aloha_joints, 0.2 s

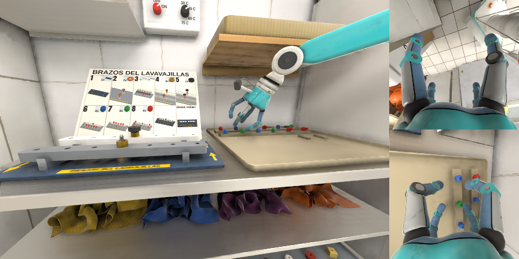R joints 31 110 -35 119 97 -42 100, 449 -452 68, 54 15 -83, 32 -95 4, 56, tips 0 -35 123, 35 0 123, 0 35 123, -35 0 123. L joints 79 100 -53 136 -64 93 -32, 295 340 127, -1 0 -100, 0 -100 0, 126, tips 0 73 123, 73 0 123, 0 -73 123, -73 0 123. Torso joints 369. Base. Head -34 12. Camera 154 -53 135, 81 -55 -20, -56 -83 0
[1.381, 1.747, -0.917, 2.376, -1.115, 1.626, -0.561, 1.00, 0.000, 0.073, 0.123, 0.073, 0.000, 0.123, 0.000, -0.073, 0.123, -0.073, 0.000, 0.123, 0.548, 1.923, -0.607, 2.072, 1.686, -0.740, 1.747, 0.45, 0.000, -0.035, 0.123, 0.035, 0.000, 0.123, 0.000, 0.035, 0.123, -0.035, 0.000, 0.123, 0.369, 0.000, 0.000, 0.000, -0.599, 0.203]

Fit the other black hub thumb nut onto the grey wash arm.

[1.381, 1.747, -0.917, 2.376, -1.115, 1.626, -0.561, 1.00, 0.000, 0.073, 0.123, 0.073, 0.000, 0.123, 0.000, -0.073, 0.123, -0.073, 0.000, 0.123, 0.538, 1.916, -0.622, 1.971, 1.758, -0.740, 1.450, 0.45, 0.000, -0.035, 0.123, 0.035, 0.000, 0.123, 0.000, 0.035, 0.123, -0.035, 0.000, 0.123, 0.369, 0.000, 0.000, 0.000, -0.598, 0.203]
